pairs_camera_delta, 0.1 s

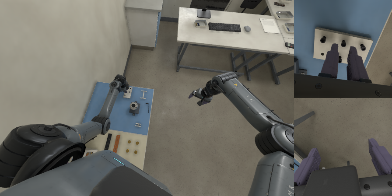R 373 12 738, 0 33 94, 88 45 -15, 94. L -205 -74 957, 0 33 94, 12 -94 33, 20. Base. Camera 933, 0 -33 -94

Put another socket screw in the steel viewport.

L: position x=-2 y=+4 z=+10 | base forward=+0 left=+0 turn_left=+0.0
